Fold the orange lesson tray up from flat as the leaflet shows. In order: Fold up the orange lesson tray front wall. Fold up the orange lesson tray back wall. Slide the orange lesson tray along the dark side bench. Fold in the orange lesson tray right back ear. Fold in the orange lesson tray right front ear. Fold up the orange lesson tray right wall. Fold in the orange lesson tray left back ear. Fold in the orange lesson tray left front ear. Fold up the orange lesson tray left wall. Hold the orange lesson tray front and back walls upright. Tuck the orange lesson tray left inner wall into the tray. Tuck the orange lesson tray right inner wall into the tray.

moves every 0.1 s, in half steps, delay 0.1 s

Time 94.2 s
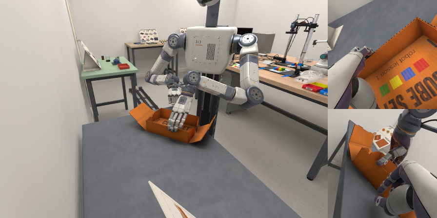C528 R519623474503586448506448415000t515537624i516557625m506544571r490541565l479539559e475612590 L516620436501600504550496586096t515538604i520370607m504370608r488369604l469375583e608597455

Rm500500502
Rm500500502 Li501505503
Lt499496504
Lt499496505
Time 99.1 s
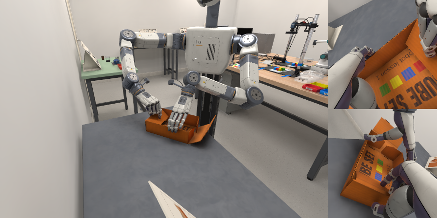C528 R487620453517598488579479443021t515523624i515575626m506543574r490540566l479539560e444536537 L517621436501600504550496586096t515537605i522370607m504370608r488369604l469375583e607598455

R499506498502498504500t500510500
R497508497503498503500t500501499i501493499
R498508496503498503500t501501499i502490499m500500498r500500499l500500498
R499510498503498503500r500500498
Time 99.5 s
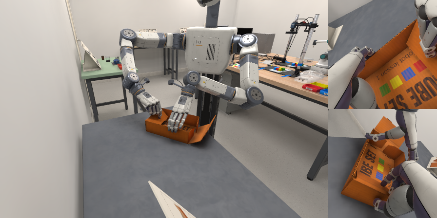C528 R487621453515598489581482444013t515531624i515574625m506543574r490540566l479539560e444535536 L516620436501600504550496586096t515537605i521370607m504370608r488369604l469375583e607598455

R497508499503498503500m500500498 Lt499491507
Ri500493499m500500498r499500498l500500499 Li500502501
hold
Rr500500499 Lt499491507
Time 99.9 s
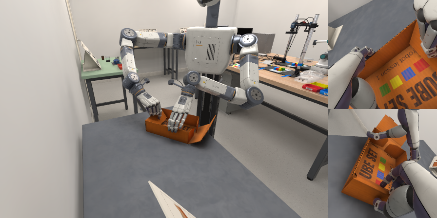C528 R487621453513599491582484444011t516531623i515571625m507544571r490540564l478539558e445534535 L516620436501600504550496586096t515537605i521370607m504370608r488369604l469375583e607598455

hold
Rl501500499
R499504498500500500500 Li500502501
hold
Ri501494499
L501510497
L503478501489504505500
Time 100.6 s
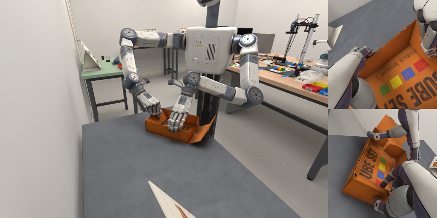C528 R487621453513599491582484444011t516531623i515571625m507543571r490540563l479539557e445534535 L517620436502600504550496586096t514537605i521371607m504370608r488369604l469375583e607598455

L503448501486508508500
R498502501500500500500 L500444500484516513500
L498458496482524514500t501504498i500499500
Rt500504499i501494499 L497470493481528517500t501507496i500498499e545490488
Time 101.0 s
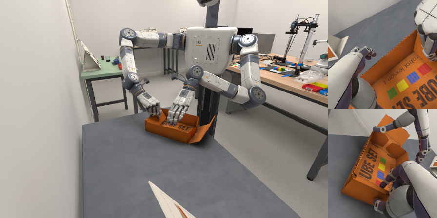C528 R486621453513599491582484445011t516530624i515570625m507543571r490540563l479539557e445534535 L517611436496600496557506582096t514529611i521372608m504370608r488369604l469375583e609596453

L496478491481530517500t501506495
L497482493481530517500
Rt500505499i500494499 L496484495484526513500t500501499
Rt500507499i500493499 L497490497491514508500t500501500
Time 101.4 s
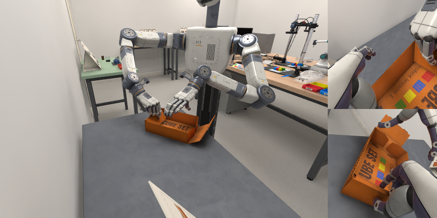C528 R486621453513599491582484445011t516531624i516569625m507543571r490540563l479539557e445534535 L515606434482597484572524565096t515536606i521370607m504370608r488369604l469375583e619594451

Rt501508498i501491499m500500499r500501499
Rt501510497i501490498l500501499
Rt501511497i501488498
Rt501512497i502488497m500500499r500500499
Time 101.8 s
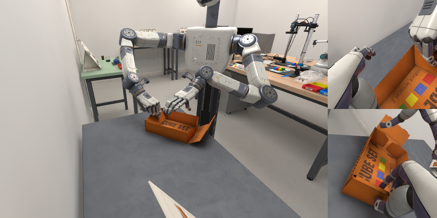C528 R486622453513599491582484445008t516533623i515567625m507543570r490541562l479540556e445534535 L515605434479596482574528562096t515536606i521370607m504370608r488369604l469375583e621594451

Rt501512497i502487497l500500499 Lt500497503i499503504m500509504r500502502
Rt501513496i502486496r500500499 Lt501491509i496511510m499539507r499522509l501509510
Rt501513496i502485496m500501499 Lt501484513i495515512m501573489r500569501l505545522
Rt501513495i502484495r499500499 Lt502481512i496517511m502570469r502581473l508577503
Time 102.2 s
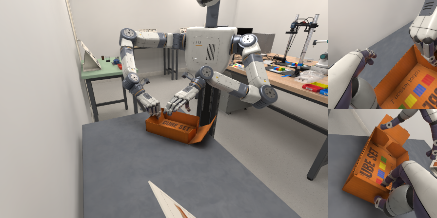C528 R486622453513599491582484445003t516536623i516565625m507543569r490541561l479540555e445534535 L515605433479596482574528562096t516531613i519377614m504397615r487385611l470381590e621594451

Rt501514495i502483495m500500499l500500499 Lt500485508i498515508m502542464r503559456l507572468
Rt501516494i502482494m500500499r500501499 Lt499491504m501514478r502522466l505537456
Rt501517494i503481494r500501499 Li499505502m501503491l501508473
Rt502519493i504479493m500500499r500501499 Lm500502495l501500494
